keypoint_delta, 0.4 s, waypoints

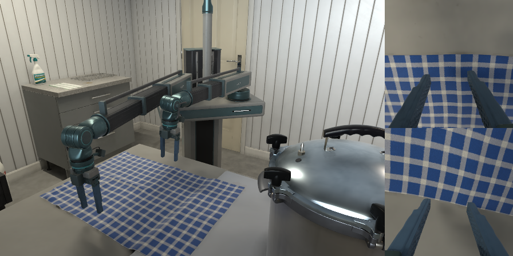R -324 534 721, 4 100 -1, 89 -4 -44, 56. L -106 533 1070, -6 100 1, 88 5 -48, 56. Camera 597, 0 35 94, 100 1 0

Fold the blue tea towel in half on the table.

R525500486494497509487504498 L512500489511497494515504502
